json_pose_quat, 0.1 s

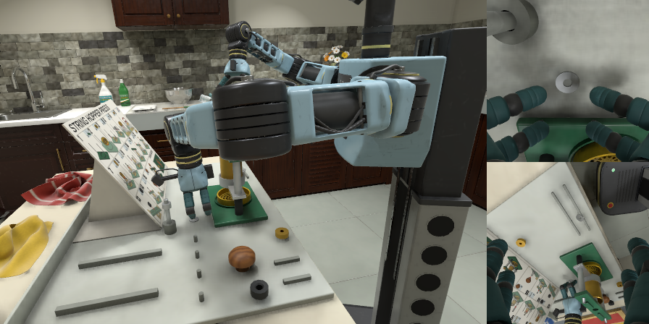R 436 -200 250, 3 26 -97, -99 13 0, 112, tips 18 -66 131, 19 66 131, -19 66 131, -19 -66 131. L 459 175 24, -8 -4 -100, 39 -92 0, 34, tips 18 25 110, 19 -25 110, -19 -25 110, -19 25 110. Base. Camera 229 754 377, 19 -92 -34, -98 -18 -4
{"right": {"position": [0.436, -0.200, 0.250], "rotation": [0.097, -0.653, 0.746, 0.086], "gripper": 0.112, "thumb": [0.018, -0.066, 0.131], "index": [0.019, 0.066, 0.131], "middle": [-0.019, 0.066, 0.131], "ring": [-0.019, -0.066, 0.131]}, "left": {"position": [0.459, 0.175, 0.024], "rotation": [0.010, 0.979, 0.198, -0.043], "gripper": 0.034, "thumb": [0.018, 0.025, 0.110], "index": [0.019, -0.025, 0.110], "middle": [-0.019, -0.025, 0.110], "ring": [-0.019, 0.025, 0.110]}, "base": [0.000, 0.000, 0.000]}

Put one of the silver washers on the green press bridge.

{"left": {"position": [0.458, 0.175, 0.017], "thumb": [0.019, 0.025, 0.110], "middle": [-0.019, -0.025, 0.109], "ring": [-0.019, 0.024, 0.110]}}
